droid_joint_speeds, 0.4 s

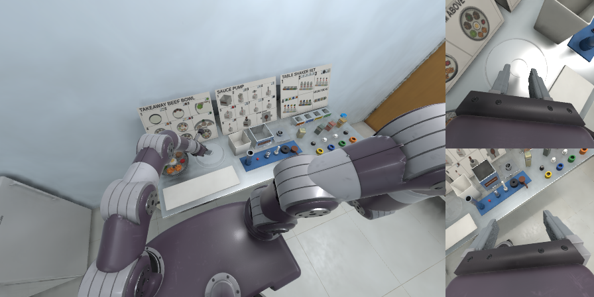R joints 111 7 26 130 78 42 25, 103 -492 301, 58 -32 -75, -48 -88 1, 94. L joints -27 67 20 61 82 22 65, 538 -146 85, 23 -53 -82, -91 -41 1, 40. Torso joints 880. Base. Camera 7 -30 885, 52 -21 -83, -38 -92 0

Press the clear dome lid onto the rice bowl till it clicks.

[0.00, 0.00, 0.00, 0.00, 0.00, 0.00, 0.00, 0.00, 0.00, -0.01, 0.01, 0.01, 0.00, 0.00, -0.01, 0.34, 0.000, 0.000, 0.000, 0.000]
